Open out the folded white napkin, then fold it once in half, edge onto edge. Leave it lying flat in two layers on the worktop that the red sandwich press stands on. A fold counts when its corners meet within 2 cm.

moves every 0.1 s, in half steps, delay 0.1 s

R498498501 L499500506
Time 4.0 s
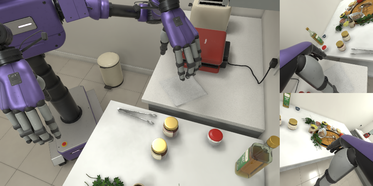C551 R398657352500600500542500409168t526482716i537682718m507683719r478684713l451681680e273590334 L529662425500600500457500591168t526519716i537318718m507317719r478316713l451319680e510664551

Li499500500m500503500
Li496500500m500534497r500518502l500504502
R498498504 Li493500500m501577474r501572489l503539511
R498498504 Li492500499m503594433r503603448l510593492
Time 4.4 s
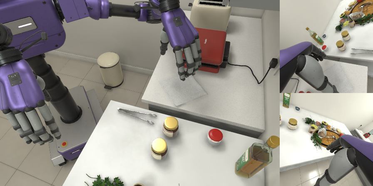C551 R398657352500600500542500409168t526482716i537682718m507683719r478684713l451681680e272590334 L529662425500600501458500591164t526518716i534318718m507339718r478328714l451323682e510663551

Li494500499m503567425r504587407l513605443
Lm503527447r504539420l509567421
Lm501506480l502518438
Lm501501489l500499477
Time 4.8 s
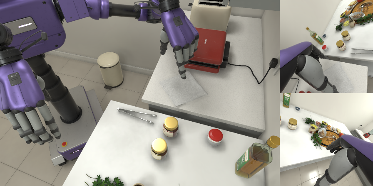C551 R398657352500600500542500409168t526482716i537682718m507683719r478684713l451681680e272590334 L529662425500600501457500590119t526519716i527324719m511423639r482430622l463435621e510663551

Lr500500497l502500494
Lr500499497l501500497
Ri499500500m500493500r500499500 Ll501500497
Ri496500500m500459494r500473502l501492504 Ll500499498
